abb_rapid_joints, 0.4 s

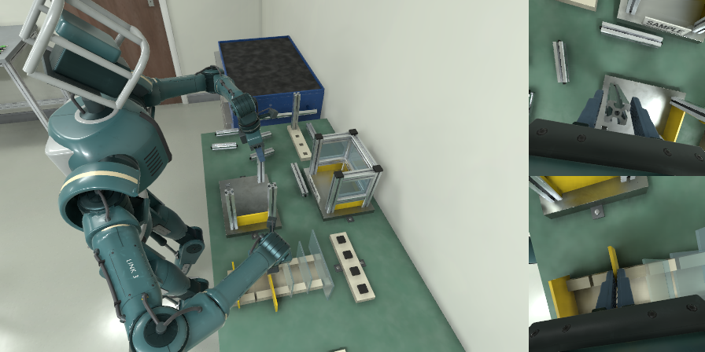R joints 86 72 -105 111 -81 61 -55, 395 -275 52, 0 34 -94, 100 -1 0, 4. L joints 80 29 -76 111 71 -99 77, 448 76 162, 24 0 -97, -1 -100 0, 43. Torso joints 435. Base. Camera 302 -679 857, 14 67 -73, 98 -21 0
T_ROB_R: MoveAbsJ [86.0,71.7,-104.6,111.1,-81.1,61.1,-55.5], vmax, fine, tool0;
T_ROB_R: g_MoveTo 4.2;
T_ROB_L: MoveAbsJ [79.6,29.1,-75.5,110.8,70.6,-98.9,77.0], vmax, fine, tool0;
T_ROB_L: g_MoveTo 42.9;
Set_torso [434.6];
Set_base [0.0,0.0,0.0];

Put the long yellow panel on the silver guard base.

T_ROB_R: MoveAbsJ [89.8,72.3,-102.5,113.0,-79.0,65.9,-53.4], vmax, fine, tool0;
T_ROB_R: g_MoveTo 0.0;
T_ROB_L: MoveAbsJ [84.8,29.3,-74.4,110.0,76.0,-100.7,76.6], vmax, fine, tool0;
Set_torso [437.0];
Set_base [-0.1,-0.2,0.0];
